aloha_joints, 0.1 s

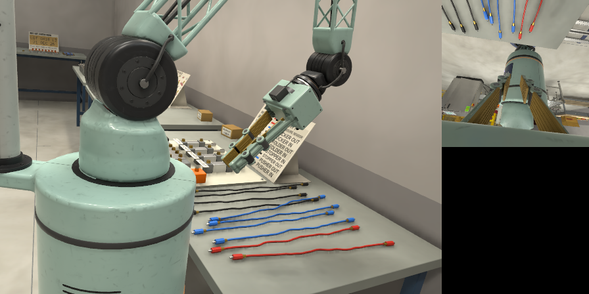R joints 58 34 138 4 52 1, 196 -224 263, -32 62 -72, -89 -46 0, 30. Torso joints 224. Base. Camera -617 -176 534, 96 -1 -29, 3 -99 13
[1.006, 0.595, 2.402, 0.076, 0.915, 0.012, 0.17, 0.224, 0.000, 0.000, 0.000]

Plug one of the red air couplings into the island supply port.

[1.006, 0.595, 2.403, 0.076, 0.914, 0.012, 0.17, 0.200, 0.000, 0.000, 0.000]
